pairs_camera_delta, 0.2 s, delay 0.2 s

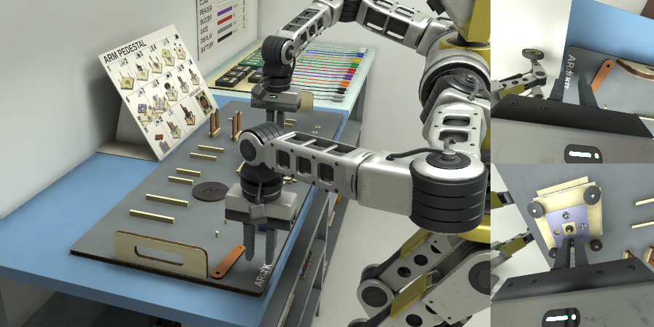R 72 -69 1259, -1 90 44, -95 -15 28, 10. L 25 157 894, -1 90 44, -95 -15 28, 25. Base. Camera 588, 1 -90 -44

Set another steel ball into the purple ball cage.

R: position x=+0 y=+12 z=+4 grip=-10 | L: position x=+3 y=+23 z=+9 rotation rx=+0.0 ry=-0.1 rz=-0.1 | base forward=+0 left=+0 turn_left=+0.0
